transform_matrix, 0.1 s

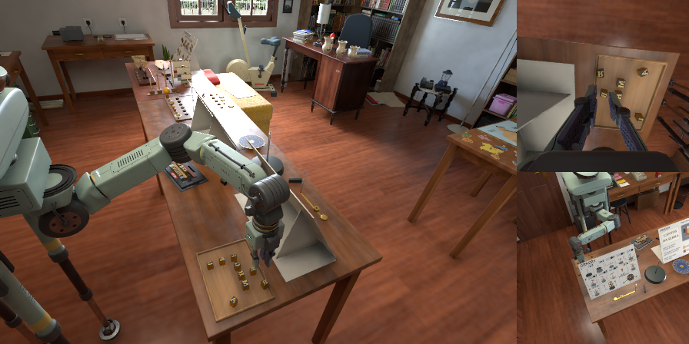R 687 -297 109, -1 1 -100, -100 -10 1, 20. Base. Camera 457 -680 746, 37 71 -60, 90 -42 6
matrix: 0.097 -0.995 -0.006 0.687 -0.995 -0.097 0.009 -0.297 -0.010 0.005 -1.000 0.109; gripper: 0.020
base: 0.000 0.000 0.000

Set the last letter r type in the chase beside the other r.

matrix: 0.152 -0.988 -0.001 0.691 -0.988 -0.152 0.000 -0.321 0.000 0.001 -1.000 0.097
